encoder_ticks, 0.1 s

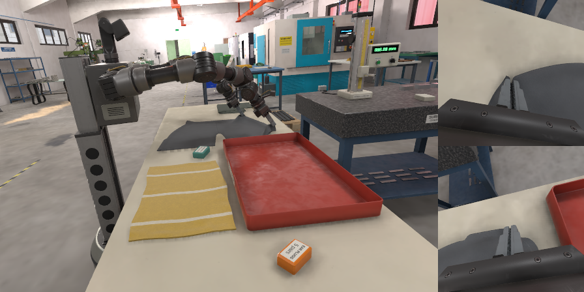R joints 100 18 -122 61 -49 -6 -34, 785 -258 71, 55 -8 -83, -16 -99 0, 3. L joints 97 10 -116 65 -50 -6 -41, 748 119 43, 50 -7 -86, -15 -99 0, 5. Torso joints 643. Base. Camera 232 -1432 444, 21 91 -35, 97 -24 -7
3185,2247,664,2737,1485,1982,1665,3,3150,2158,726,2782,1480,1975,1587,5,643,0,0,2048

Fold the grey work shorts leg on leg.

3242,2281,675,2851,1448,1947,1719,2,3179,2181,723,2848,1481,1951,1620,5,643,0,0,2048
